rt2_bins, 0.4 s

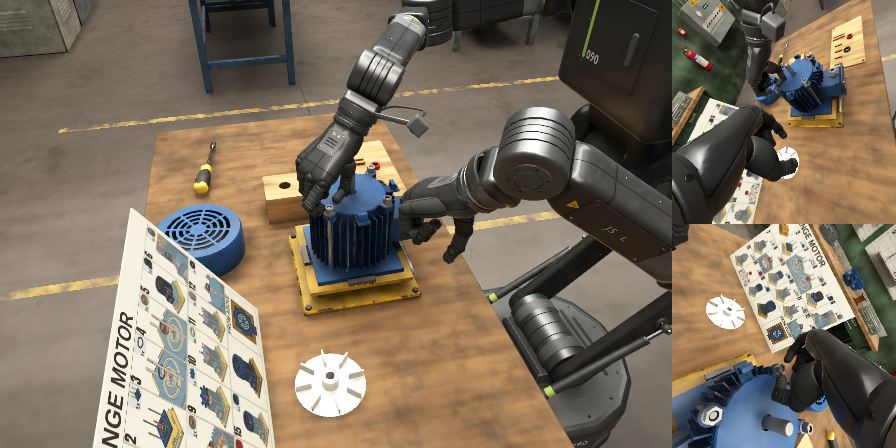R 608 106 191, 7 -10 -99, 82 58 0, 10, tips 18 29 107, 18 65 108, 7 43 74, -10 40 66, -21 39 59. L 494 284 243, 0 0 -100, -57 82 0, 22, tips 15 -21 124, 15 -72 125, 6 -44 74, -10 -40 66, -21 -39 59. Base. Camera 720 756 702, -15 -76 -64, -98 20 -1

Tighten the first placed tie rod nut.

0 128 128 127 129 128 164 228 128 128 128 128 128 128 128 128 128 128 128 128 128 128 128 128 128 128 128 128 128 197 128 128 128 128 128 128 128 128 128 128 128 128 128 128 128 128 128 128
